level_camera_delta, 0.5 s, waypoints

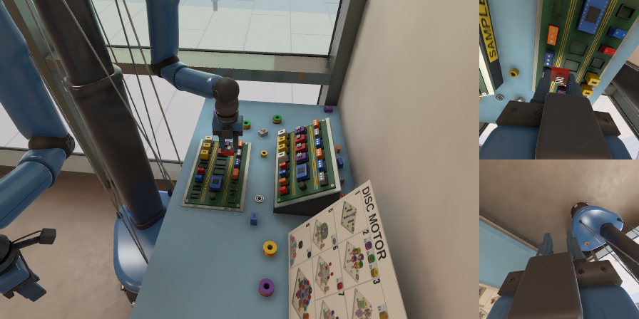R -453 646 243, 0 100 0, -71 0 70, 30. L -38 676 717, 1 100 0, -100 1 6, 33. Base. Camera 761, 0 72 70, 100 0 0

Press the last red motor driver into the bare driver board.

R500500500500500500500 L469529505500505501467 B500500500
